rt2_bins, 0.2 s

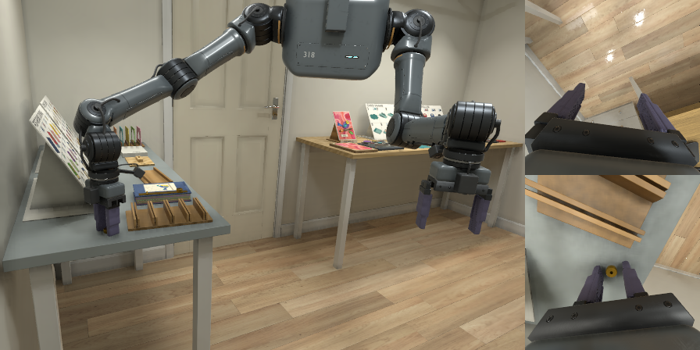R 499 -541 13, 0 0 -100, 46 89 0, 36. L 565 234 137, 0 0 -100, 0 100 0, 94. Base. Camera 1256 -83 397, -96 -9 -27, -11 99 6

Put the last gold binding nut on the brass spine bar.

0 128 128 128 128 128 128 255 128 128 128 128 128 128 0 128 128 128
